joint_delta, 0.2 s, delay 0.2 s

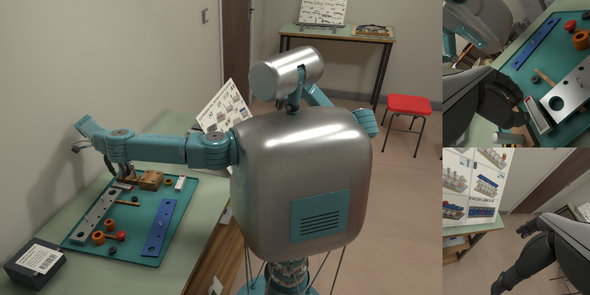R joints 55 27 -30 122 29 -112 42, 516 -181 152, 0 0 -100, 100 0 0, 96, tips 15 -12 123, 21 106 124, 4 106 125. L joints 97 70 -99 47 119 -111 -143, 384 567 85, 0 0 -100, 54 84 0, 30, tips 15 -24 124, 24 -69 126, 7 -69 126. Torso joints 256. Base. Camera -708 409 898, 80 -19 -57, -25 -97 -3

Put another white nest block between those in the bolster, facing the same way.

L478498502499503518493501t499499500m500500500 B500500500
